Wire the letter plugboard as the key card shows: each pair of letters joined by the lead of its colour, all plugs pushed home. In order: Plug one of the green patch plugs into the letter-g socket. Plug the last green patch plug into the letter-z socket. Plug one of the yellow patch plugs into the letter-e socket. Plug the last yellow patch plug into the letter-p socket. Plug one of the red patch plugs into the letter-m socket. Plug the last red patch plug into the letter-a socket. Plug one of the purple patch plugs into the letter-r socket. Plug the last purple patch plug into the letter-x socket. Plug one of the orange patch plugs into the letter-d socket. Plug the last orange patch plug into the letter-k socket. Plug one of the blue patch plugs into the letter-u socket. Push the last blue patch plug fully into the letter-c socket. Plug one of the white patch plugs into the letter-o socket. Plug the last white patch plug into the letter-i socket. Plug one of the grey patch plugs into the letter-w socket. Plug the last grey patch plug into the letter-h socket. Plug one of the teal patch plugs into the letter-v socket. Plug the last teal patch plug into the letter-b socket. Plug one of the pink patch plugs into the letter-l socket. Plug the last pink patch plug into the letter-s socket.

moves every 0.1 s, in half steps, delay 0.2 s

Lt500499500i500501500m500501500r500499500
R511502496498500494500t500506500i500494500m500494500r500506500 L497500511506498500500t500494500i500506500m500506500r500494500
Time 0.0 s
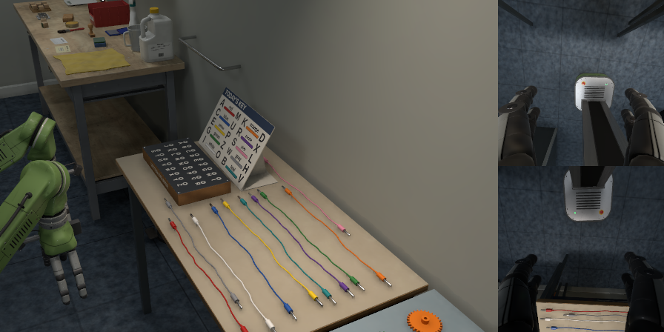C529 R400704493500600500447500585126t518426647i518574647m482574647r482426647e364669431 L377703550500600500554500416126t518574647i518426647m482426647r482574647e311666519

R530506490494500489500t500512500i500489500m500489500r500511500 L493500530513494502500t500488500i500512500m500512500r500488500e503510501
R554510485491498480500t500511500i500489500m500489500r500511500e501500504 L487498552525488505500t500489500i500511500m500511500r500489500e505518503
R576512480486498471500t500509499i500490499m500490499r500510499 L483496573535484506500t500491500i500511500m500511500r500489500
R591508475483498466500t500506500i500489500m500489500r500511500 L479488584542482508500t500494500i500511500m500511500r500489500
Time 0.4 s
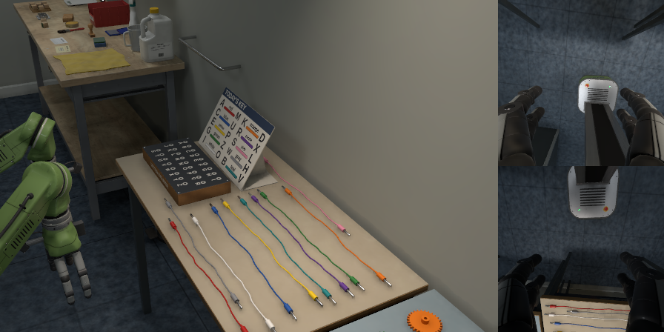C529 R406705491508600496446507584110t518437647i518563647m482563647r482437647e364669432 L376703556499600510557509419109t518563647i518437647m482437647r482563647e312668519

R600502472482498462500t500505500i500489500m500489500r500511500 L475480594549480508500t500495500i500511500m500511500r500489500
R605496469478496459500t500505500i500488500m500488500r500512500 L471470595551480507500t500495500i500511500m500511500r500489500
R605490469476494457500t500507500i500489500m500489500r500511500 L470462591552480506500t500493500i500511500m500511500r500489500
R604480469474494458500t500508500i500489500m500489500r500511500 L469452587554482506500t500492500i500511500m500511500r500489500
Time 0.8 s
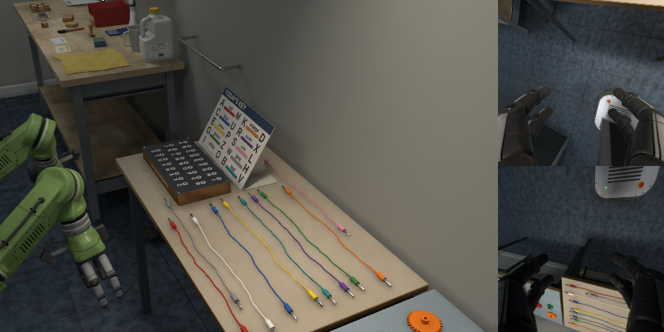C529 R428706485533593483450533580089t518445647i518550647m482550647r482450647e366672435 L370699577490591541567536435089t518555647i518450647m482450647r482550647e313672520

R602472470473494456500t500508500i500488500m500488500r500512500 L469444581554482506500t500492500i500511500m500511500r500488500
R602462472472492457500t500509500i500488500m500488500r500512500 L467434575555482508500t500491500i500512500m500512500r500488500
R599454475470492457500t500509500i500488500m500488500r500512500 L469426569555484508500t500491500i500512500m500512500r500488500
R594448479468490458500t500509500i500488500m500488500r500512500 L471420560554486506500t500491500i500512500m500512500r500488500
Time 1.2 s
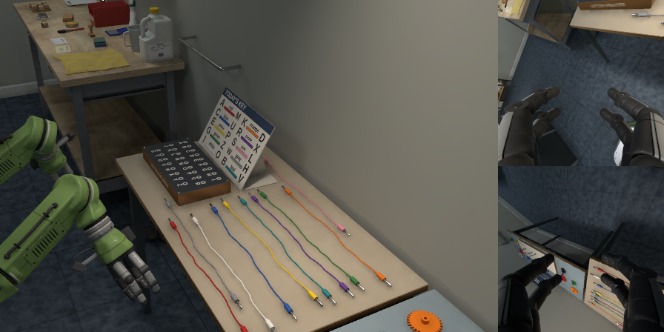C529 R451700478560574469460561568064t518455647i518535647m482535647r482465647e369676439 L363687596479569570572559464065t518544647i518464647m482464647r482535647e314675520

R591442484464488459500t500511500i500487500m500487500r500513500 L473414553556488505500t500489500i500513500m500513500r500487500
R587434489462488460500t500512500i500494500m500494500r500506500 L474408544557490507500t500488500i500506500m500506500r500494500
R582428495462486460500t500512500i500494500m500494500r500506500 L477402534557490509500t500487500i500506500m500506500r500494500
R579424504458484461500t500512500 L480400523557492509500t500490499i500502499m500502499r500498499
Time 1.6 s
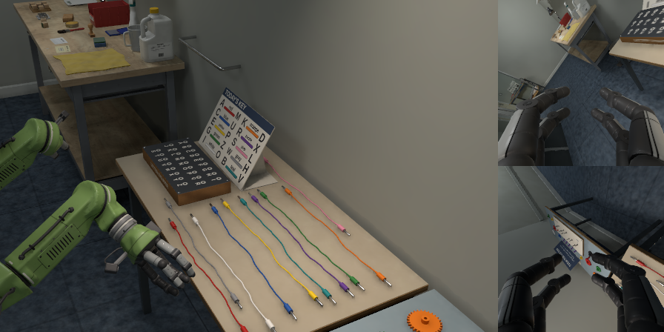C529 R475685474581540458480588543035t518471647i518522647m482522647r482478647e374679444 L357665609468531589570571501035t518529647i518478647m482478647r482522647e315678521

R575422512456484461500t500504499i500491498m500491498r500509498 L485396513556494510500t500493498i500514496m500514496r500486496
R569422520455484464500t500511495i500480492m500480492r500520492 L491394505556496512500t500497500i500502500m500502500r500499500
R566424529454482466500t500502499i500498499m500498499r500502499 L496394495557496513500t500496499i500504499m500504499r500496499
R561430539450480470500t500508499i500494498m500494498r500506498 L503396484555498514500t500488496i500513494m500513494r500487494
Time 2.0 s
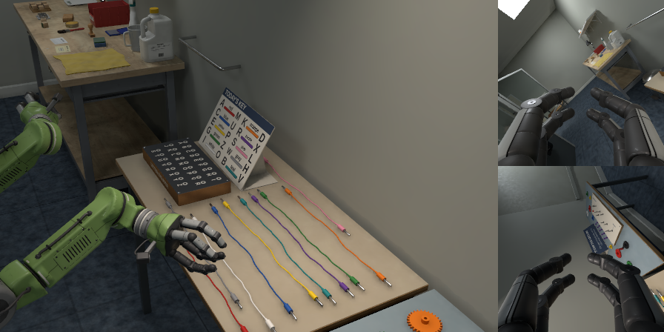C529 R489670477591508459498599516015t518481645i518511644m482511644r482489644e379680449 L354645612463497593565570529018t518520646i518486645m482486645r482514645e316680521

R557436547449480472500t500498503i500511504m500511504r500489504 L509398476555500516500t500499500i500499500m500499500r500501500
R552442553450480474500 L518400469554502518500t500503502i500493503m500493503r500507503
R550450560449480478500 L523406461553504523500
R548460565446480482500 L532412454552504525500
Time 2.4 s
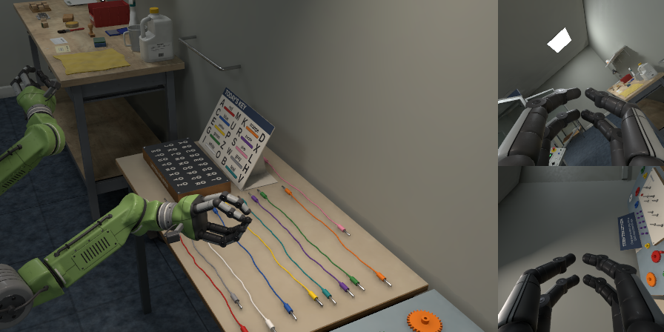C529 R503655487594477474518596480016t518483646i518515646m482515646r482485646e386681453 L356622607465457583558560555014t518517646i518487645m482487645r482513645e317682522

R545470570445478484500 L542418447549504529500r500502500
R544484572446478488500 L551428444548506531500i500499500m500499500
R546494571444478490500 L559438441544506534500
R541502563449480493500 L569448440541506537500
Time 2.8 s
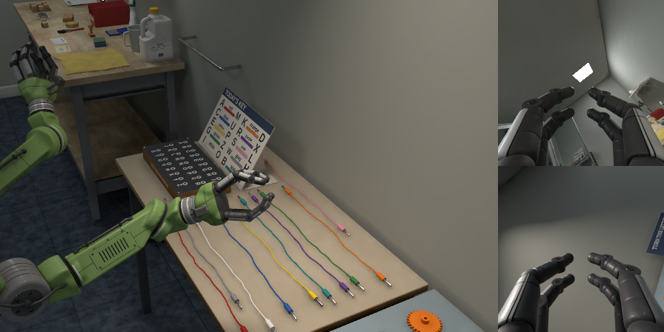C529 R513648503592462500533579448020t518482647i518518647m482518647r482482647e394680457 L366604596479425563549548573020t518518647i518482647m482482647r482518646e318683522

R530510549459484496500 L578458442541506542500
R519510532472490498500 L584474446537504545500
L588488453532502547500
L593502462526498550500
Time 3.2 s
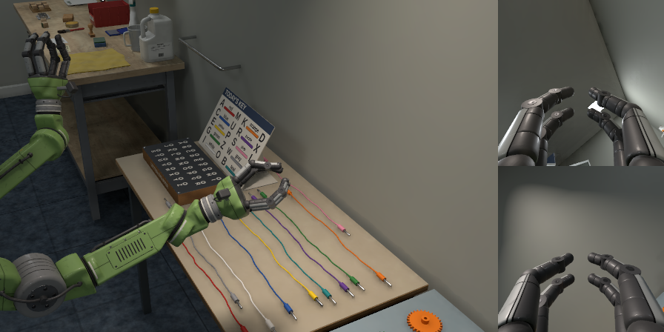C529 R521650514590462522542559431020t518482647i518518647m482518647r482482647e400679458 L385595583509408537537538585021t518518647i518482647m482482647r482518646e319684523

L597514474521496554500
L584524488516494550500
L566526498509492541500
L540520502505494528500
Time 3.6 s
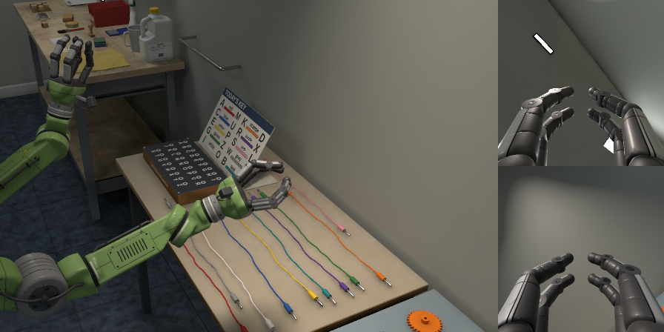C529 R521650514590462522542559431020t518482647i518518647m482518647r482482647e400679458 L404597578537411526523536590021t518518647i518482647m482482647r482518646e320683524

L517510501
hold
L497498499501500502500
L497498499
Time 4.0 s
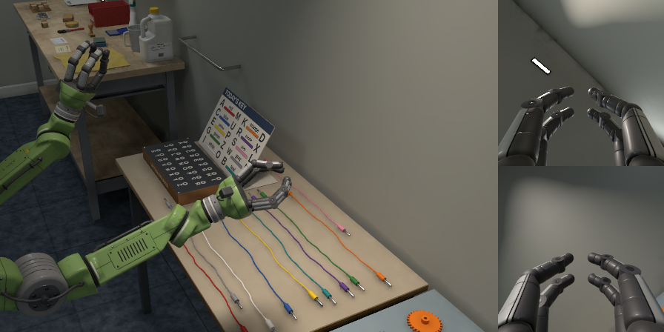C529 R521650515590462522542559431020t518482647i518518647m482518647r482482647e400679458 L410600578547415526516537592021t518518647i518482647m482482647r482518646e320683524

hold
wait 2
R497496499 L496498495
hold
hold
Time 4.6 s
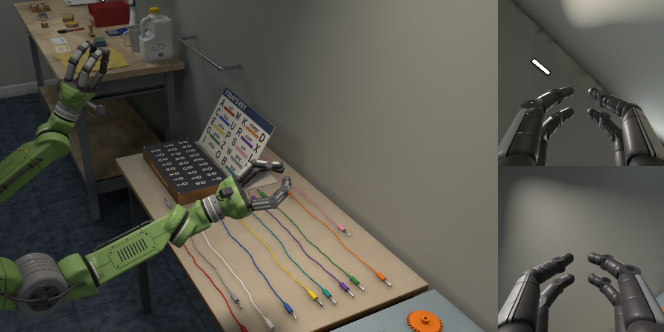C529 R521650515590462522542559431020t518482647i518518647m482518647r482482647e400679458 L410600578547416526515537592021t518518647i518482647m482482647r482518646e320683524

hold
L497498499
hold
L501500502499498503500
L510508505498496507500
L520518510499494515500
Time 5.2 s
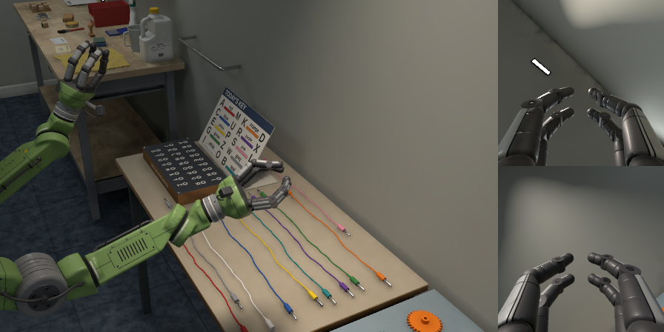C529 R521650515590462522542559431020t518482647i518518647m482518647r482482647e400679458 L410600578547416526515537592021t518518647i518482647m482482647r482518646e320683524

L531528518497490524500
L537538524493486532500
L541550529491482538500
L543564537491480543500
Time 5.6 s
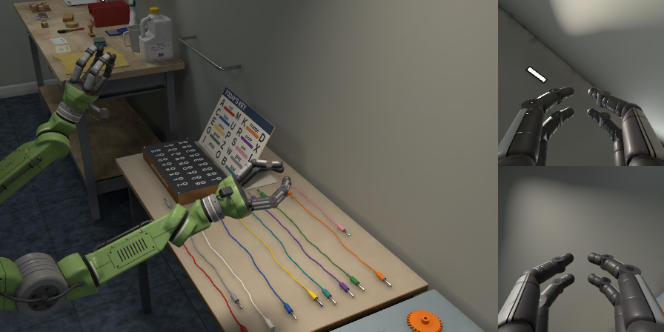C529 R521650515590462522542559431020t518482647i518518647m482518647r482482647e400679458 L416605582556423531504540592021t518518647i518482647m482482647r482518646e320682524

L541576542490478547500
L534586546489476552500
L522596550488472556500
L508602552487470559500
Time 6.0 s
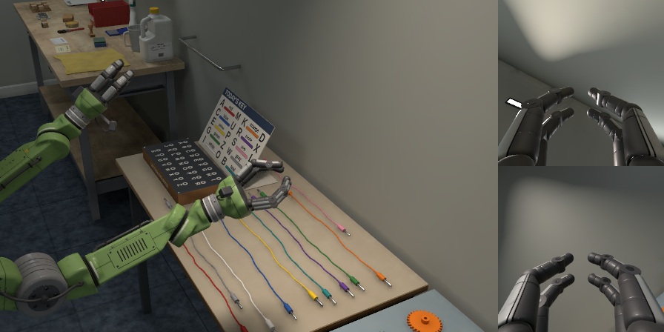C529 R521650514590462522542559431020t518482647i518518647m482518647r482482647e400679458 L425620590572447545477543587021t518518647i518482647m482482647r482518646e320682524

L494600552485470557500
L483600545485472557500
L470594539487472552500
L461588536489472550500
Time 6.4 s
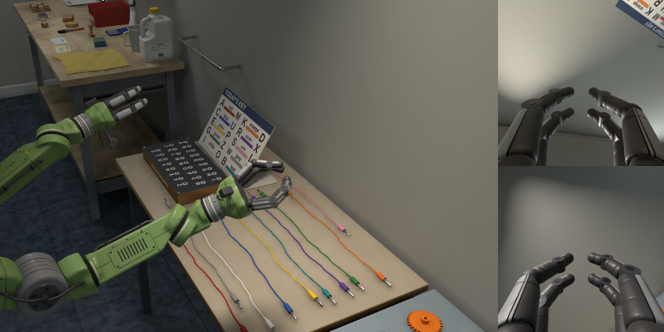C529 R521650515590462522542559431020t518482647i518518647m482518647r482482647e400679458 L427644602575484564443533575021t518518647i518482647m482482647r482518646e319682523

L455576531488474548500
L455566525488478542500
L457552518492482534500
L462540512494484527500
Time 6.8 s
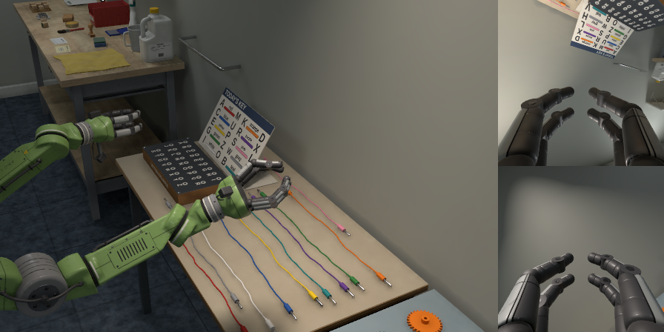C529 R521650515590462522542559431020t518482647i518518647m482518647r482482647e400679458 L419663610562515577421514560021t518518647i518482647m482482647r482518646e319681523

L469526508494488521500
L480514502496492514500
L490506501
hold
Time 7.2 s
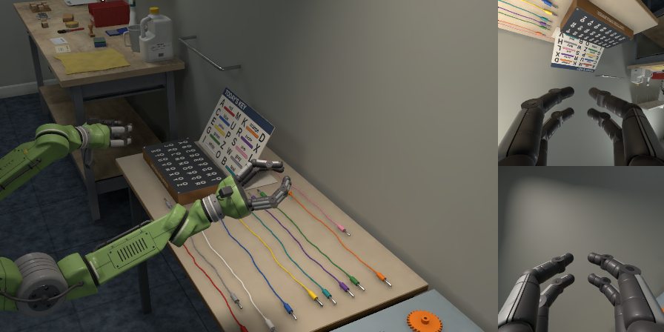C529 R521650515590462522542559431020t518482647i518518647m482518647r482482647e400679458 L411671613550529582414501552021t518518647i518482647m482482647r482518646e318680523

hold
hold
R496500501498498501500
R495504512492494501500
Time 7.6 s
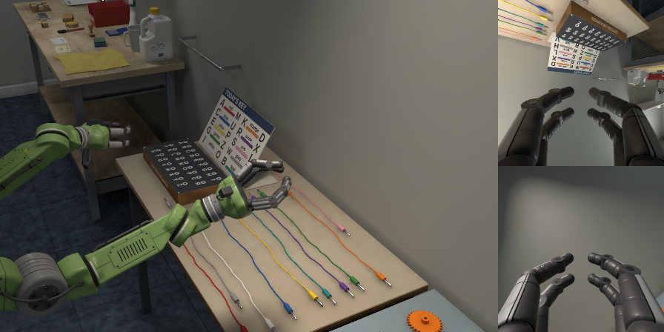C529 R521650515590462522542559431020t518482647i518518647m482518647r482482647e400679458 L410672613548530582414500551021t518518647i518482647m482482647r482518646e319680523

R493512532484488503500
R489522552474482504500
R482534569464476505500
R474546577458470505500
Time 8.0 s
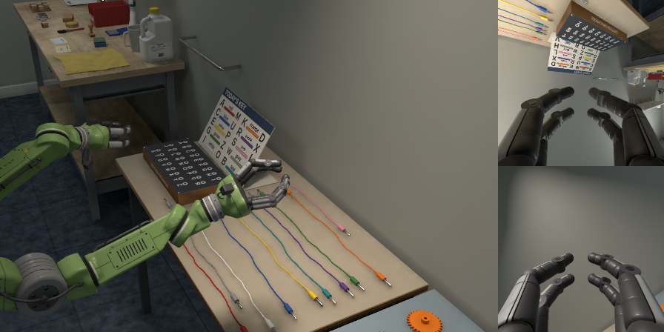C529 R519653522588467534547551428020t518482647i518518647m482518647r482482647e400679458 L410672613549530582414500551021t518518647i518482647m482482647r482518646e319680523

R465558580451464505500
R456568579447462504500e502516499
R447576571447460504500
R441576559449460504500
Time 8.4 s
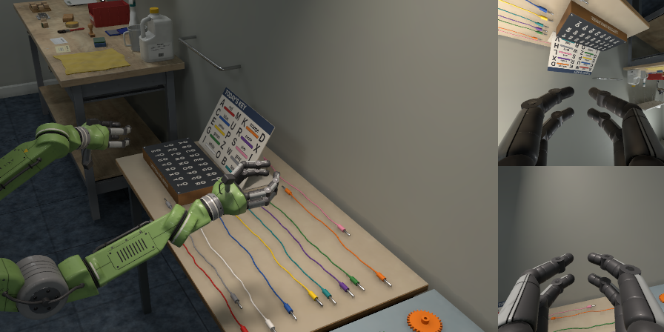C529 R513666540578487562563528427020t518482647i518518647m482518647r482482647e400681458 L411672613549530582414500551021t518518647i518482647m482482647r482518646e319679523

R442574543451464505500
R446566530457468503500
R455554518467472502500e504504501
R468540510475480502500e504508501
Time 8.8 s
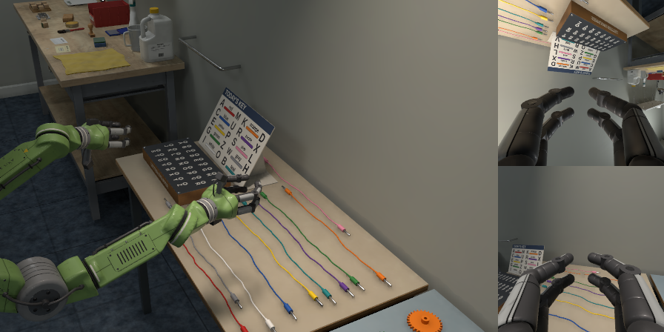C529 R501682550559514579579506439020t518482647i518518647m482518647r482482647e399681458 L410672613549530582414500551021t518518647i518482647m482482647r482518646e318679523

R480522504486488502500
hold
hold
hold
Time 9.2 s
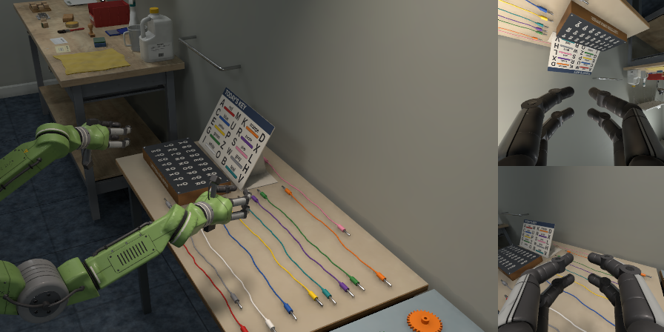C529 R496688552551524583585500447020t518482647i518518647m482518647r482482647e400683458 L411672613549530582414500551021t518518647i518482647m482482647r482518646e319680523

B502501500
B507505499
B515510498
B522515496
B529520495
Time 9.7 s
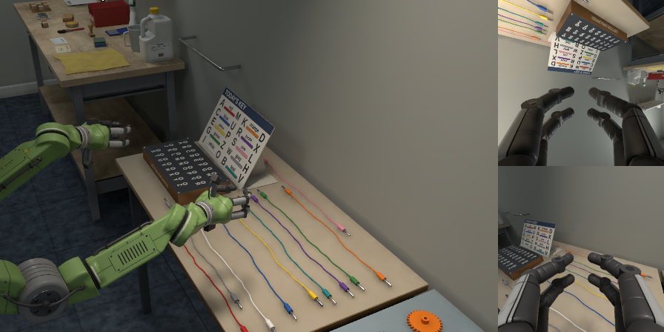C529 R497688553551523583585501447020t518482647i518518647m482518647r482482647e401682461 L411671614549529582414500551021t518518647i518482647m482482647r482518646e321680527

B536524495
B541528494
B546531493
B549533492
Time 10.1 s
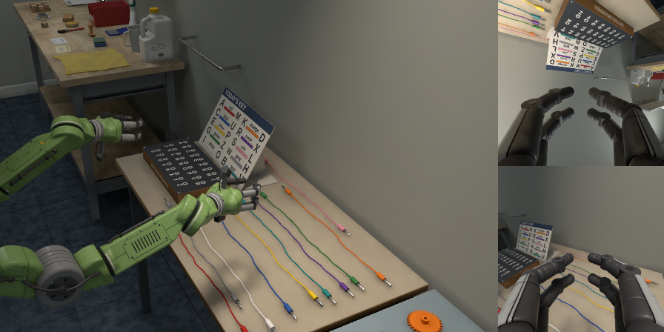C529 R505688566552523582584501446020t518482647i518518647m482518647r482482647e409682477 L420672629550530581415500552021t518518647i518482647m482482647r482518646e329680543

B553535492
B555537492
B557538492
L498500501 B557538491
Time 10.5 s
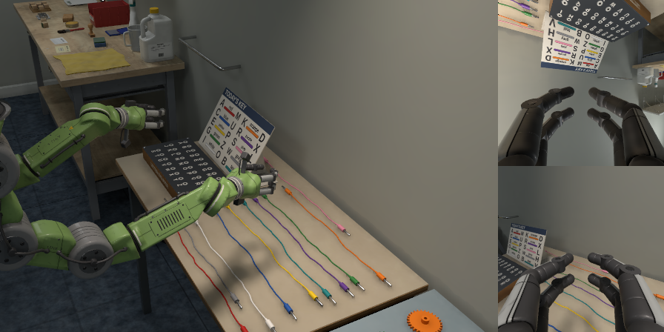C529 R518688586554524581583501444020t518482647i518518647m482518647r482482647e420682499 L435672650552530580416500554021t518518647i518482647m482482647r482518646e342680568

B556538491
B553536492
B551535493
B547532493
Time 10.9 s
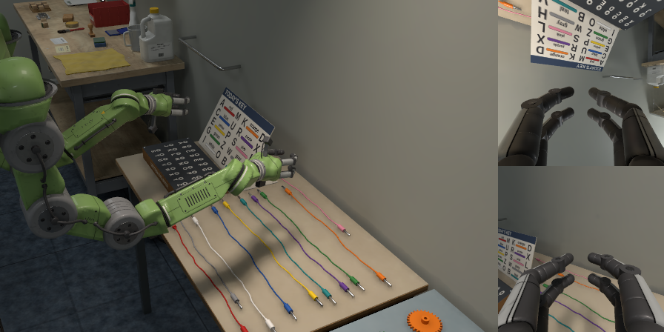C529 R533689608556524579581501442020t518482647i518518647m482518647r482482647e432683523 L452672675554530579417500556021t518518647i518482647m482482647r482518646e356680594

B544529493
B538525494
B532521495
B525517496
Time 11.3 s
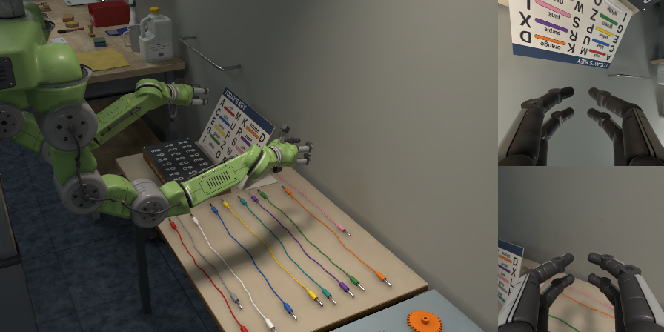C529 R546688626558524578580500440020t518482647i518518647m482518647r482482647e442683542 L466672694555530578419500558021t518518647i518482647m482482647r482518646e368680614

B518512497
B510508499
hold
hold
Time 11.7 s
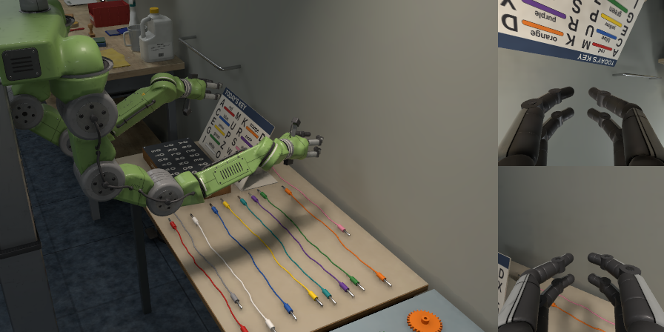C529 R552689635559524577579500439020t518482647i518518647m482518647r482482647e447683550 L473672704556530577419500559021t518518647i518482647m482482647r482518646e373680622

hold
hold
hold
hold
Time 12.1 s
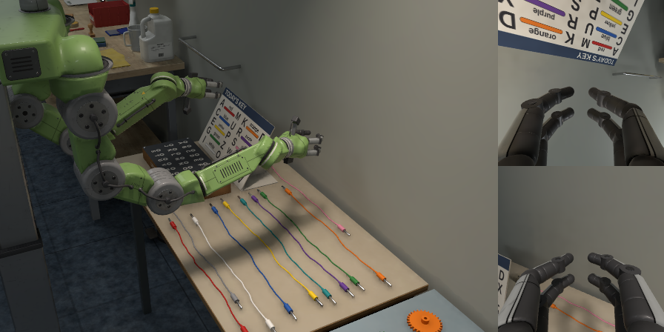C529 R552688634559523577579500439020t518482647i518518647m482518647r482482647e447682550 L472671703556530577419500559021t518518647i518482647m482482647r482518646e373680623

hold
hold
hold
hold
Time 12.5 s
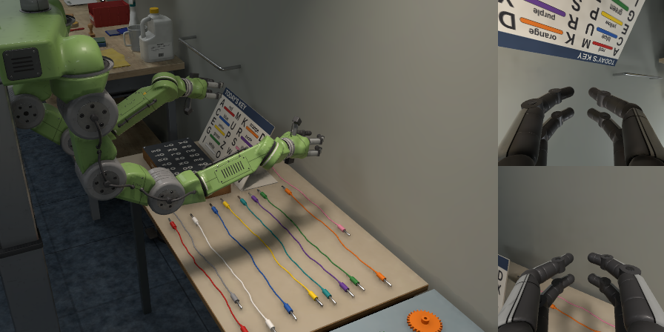C529 R552689635559524577579501439020t518482647i518518647m482518647r482482647e447682550 L473672704556530577419500559021t518518647i518482647m482482647r482518646e373680623

R499500498 L499500498
R500508500e503508501 L500508500e503510501
R498520501e503522501 L498520501e503522501
R497534499e500536500 L497534499e503536501
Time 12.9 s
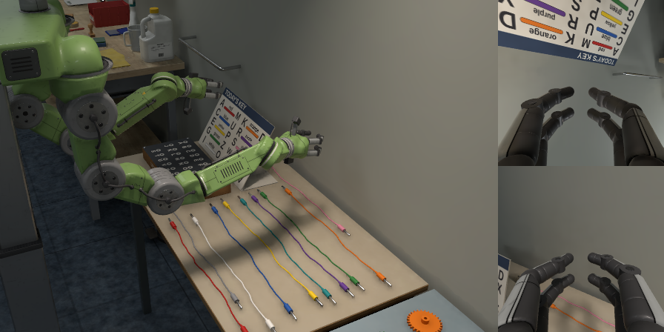C529 R552689635559524577579500439020t518482647i518518647m482518647r482482647e447683550 L473672704556530577419500559021t518518647i518482647m482482647r482518646e373681623

R497544499e500542500 L497544499e500542500
R497552499e500544500 L497552499e500544500
R497546499e503544501 L497548499e500544500
R499544498e503544501 L499544498e503544501
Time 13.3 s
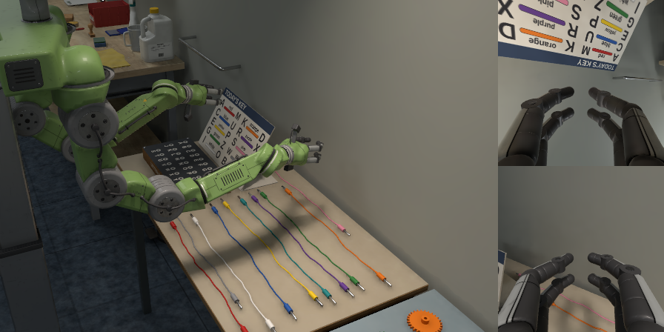C529 R552697635559524577579500439020t518482647i518518647m482518647r482482647e447692550 L473681704556530577419500559021t518518647i518482647m482482647r482518646e373690623

R499540498e503542501 L499540498e503544501
R497540499e503542501 L497540499e503542501
R497542499e501544502 L497542499e500544500
R497544499e503544501 L497544499e500544500
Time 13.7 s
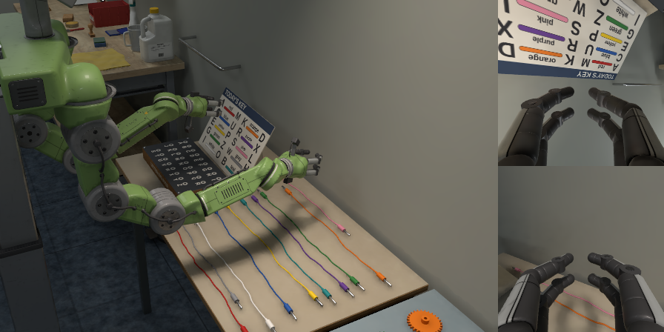C529 R552707635559524577579500439020t518482647i518518647m482518647r482482647e447701550 L473691704556530577419500559021t518518647i518482647m482482647r482518646e373699623

R497540499e503542501 L497540499e503544501
R499538498e503542501 L497540499e503544501
R499542498e503544501 L497542499e503544501
R497540499e503542501 L499540498e503544501
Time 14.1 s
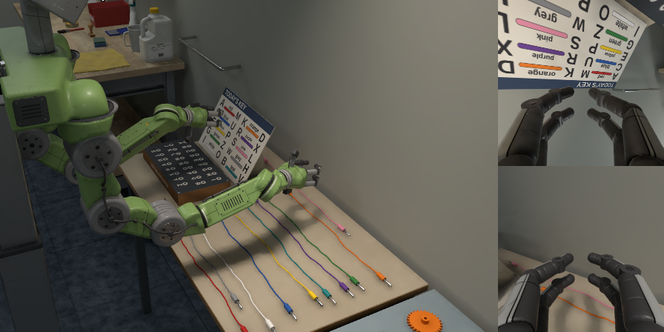C529 R552717635559524577579500439020t518482647i518518647m482518647r482482647e447711550 L473700704556530577419500559021t518518647i518482647m482482647r482518646e372709623

R497530499e503540501 L499532498e505540503
R498518501e503528501 L497518499e505528503
L497506499
hold
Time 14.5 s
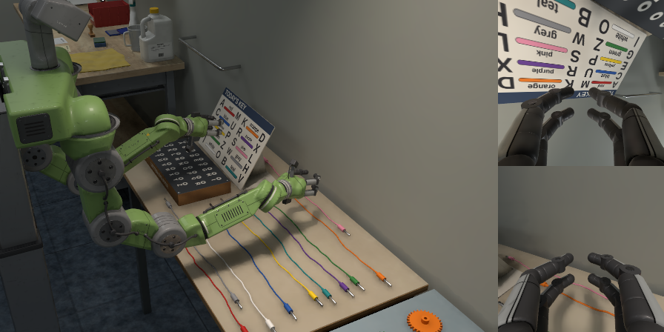C529 R552725635559524577579501439020t518482647i518518647m482518647r482482647e447719550 L473708704556530577419500559021t518518647i518482647m482482647r482518646e373717623

hold
hold
hold
R485508507498490501500 L500504500493494504500
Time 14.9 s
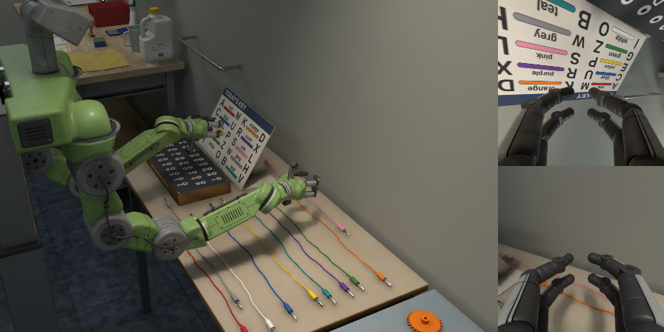C529 R552725635559524577579500439020t518482647i518518647m482518647r482482647e447719550 L473708704556530577419500559021t518518647i518482647m482482647r482518646e373717623

R469516514495478504500 L500510500484486509500
R453522525493466504500 L501516497477478514500
R444524535491458505500 L503522497472472517500
R434524542489450504500 L504524499469464516500
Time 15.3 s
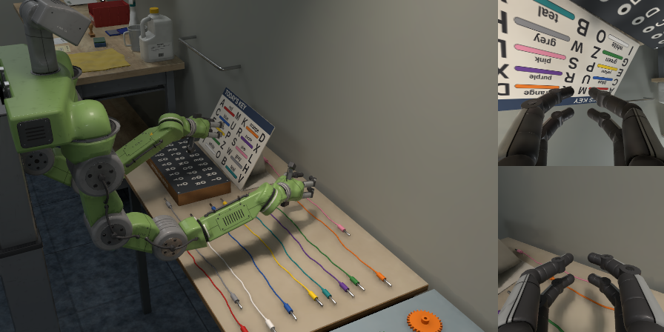C529 R546728638547527584587500451020t518482647i518518647m482518647r482482647e448719550 L473711704547541578414501551021t518518647i518482647m482482647r482518646e378715625

R429520548487446504500 L504524501466460513500
R430516550486444502500 L506524500466458511500
R432518549488446502500 L507522502465456509500
R442520542490450501500 L506522505464456507500
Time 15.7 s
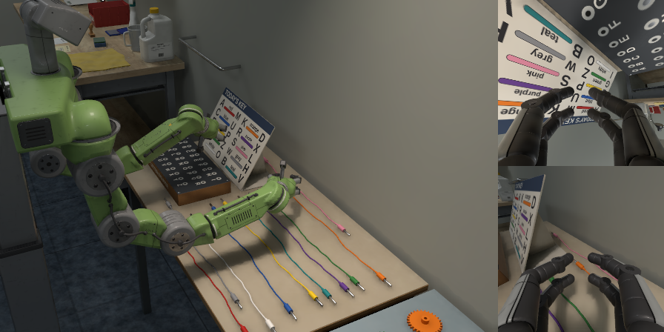C529 R531733649513536592599500487020t518482647i518518647m482518647r482482647e455715555 L474717704520563575403501525021t518518647i518482647m482482647r482518646e394707631

R457524530489458499500 L504520505465456503500
R474524519491468499500 L504516507466456498500
R484522509494478500500 L504514507465456496500
R492512502 L505512509465458494500
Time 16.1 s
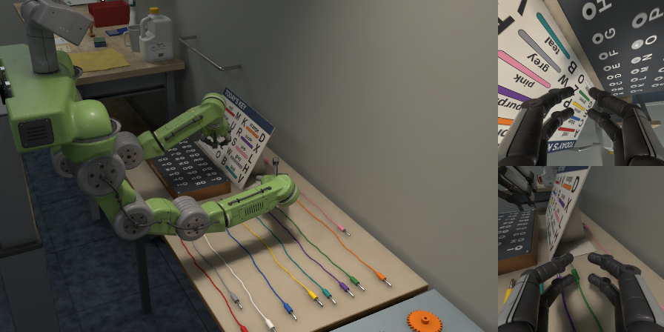C529 R521739656485543589599499517020t518482647i518518647m482518647r482482647e463708561 L475723705495580559400500491021t518518647i518482647m482482647r482518646e410696638

L504510511463458491500
L502504512464460486500
L500500513465460484500e521458552
L500498513464462480500e511472553
